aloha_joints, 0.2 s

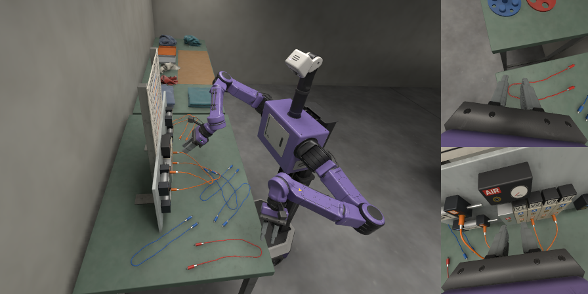R joints 119 23 72 100 44 93 65, 591 -57 232, 66 -14 -73, -22 -98 -1, 28. L joints 136 102 54 137 -77 -128 -48, 395 448 164, 30 44 -85, 82 -57 0, 28. Torso joints 742. Base. Camera 771 781 954, -31 -71 -64, -94 33 8
[2.372, 1.785, 0.936, 2.393, -1.337, -2.235, -0.843, 0.30, 2.069, 0.396, 1.249, 1.747, 0.764, 1.617, 1.132, 0.30, 0.742, 0.000, 0.000, 0.000]

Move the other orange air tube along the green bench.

[2.371, 1.783, 0.937, 2.394, -1.335, -2.237, -0.840, 0.30, 2.086, 0.673, 1.201, 1.944, 0.781, 1.578, 1.074, 0.30, 0.742, 0.000, 0.000, 0.000]
